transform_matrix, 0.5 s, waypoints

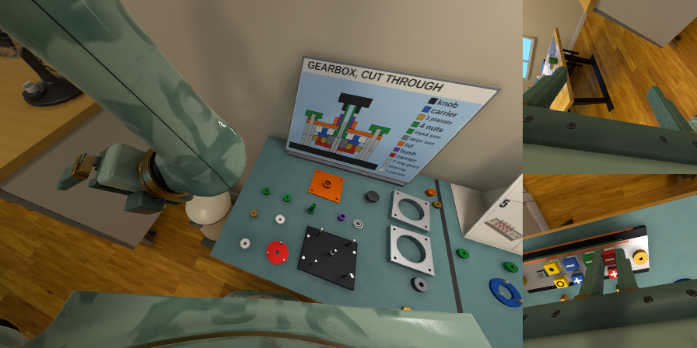R 36 -665 822, 2 0 -100, 32 95 0, 17. L 291 242 1047, 3 85 -53, 20 -52 -83, 110. Base. Camera 157 3 1312, 56 3 -83, 5 -100 0
right matrix: -0.948 0.318 0.015 0.036 0.318 0.948 -0.001 -0.665 -0.015 0.004 -1.000 0.822; gripper: 0.017
left matrix: 0.979 0.201 0.029 0.291 0.082 -0.521 0.850 0.242 0.186 -0.830 -0.526 1.047; gripper: 0.110
base: 0.000 0.000 0.000

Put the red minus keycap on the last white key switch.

right matrix: -0.949 0.316 0.020 0.040 0.316 0.949 0.006 -0.666 -0.017 0.012 -1.000 0.810; gripper: 0.000
left matrix: 0.979 0.200 0.029 0.291 0.082 -0.521 0.850 0.242 0.185 -0.830 -0.526 1.047
